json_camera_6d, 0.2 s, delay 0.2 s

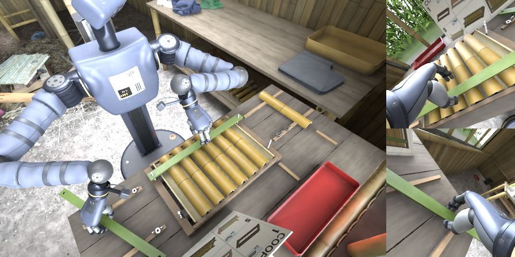R -306 331 710, 6 62 78, -46 72 -53, 24, tips 16 26 124, 24 65 126, 6 65 125, -10 43 56, -22 41 51. L 21 34 803, 7 61 79, -61 -60 52, 47, tips 15 -15 124, 23 -77 125, 6 -78 125, -10 -40 66, -22 -39 60. Base. Camera 1552, -7 -62 -79
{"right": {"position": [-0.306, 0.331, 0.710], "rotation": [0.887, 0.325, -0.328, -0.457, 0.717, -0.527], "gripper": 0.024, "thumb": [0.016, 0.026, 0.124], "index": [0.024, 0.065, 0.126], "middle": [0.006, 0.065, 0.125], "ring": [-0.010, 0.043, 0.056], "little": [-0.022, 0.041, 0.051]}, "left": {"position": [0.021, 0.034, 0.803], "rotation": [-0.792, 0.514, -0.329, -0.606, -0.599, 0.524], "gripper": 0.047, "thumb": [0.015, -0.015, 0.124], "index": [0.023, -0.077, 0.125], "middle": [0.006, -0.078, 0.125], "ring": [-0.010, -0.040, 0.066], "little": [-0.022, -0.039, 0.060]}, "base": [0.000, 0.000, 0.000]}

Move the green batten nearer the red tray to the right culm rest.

{"right": {"position": [-0.305, 0.336, 0.718], "rotation": [0.888, 0.323, -0.328, -0.456, 0.716, -0.529], "gripper": 0.009, "thumb": [0.017, 0.046, 0.118], "index": [0.022, 0.054, 0.122], "middle": [0.006, 0.056, 0.122], "ring": [-0.010, 0.043, 0.056], "little": [-0.021, 0.041, 0.051]}, "left": {"position": [0.022, 0.034, 0.803], "rotation": [-0.793, 0.512, -0.330, -0.605, -0.602, 0.521], "gripper": 0.047, "thumb": [0.015, -0.016, 0.124], "index": [0.023, -0.077, 0.125], "middle": [0.006, -0.077, 0.125], "ring": [-0.010, -0.040, 0.066], "little": [-0.021, -0.039, 0.059]}, "base": [0.000, 0.000, 0.000]}
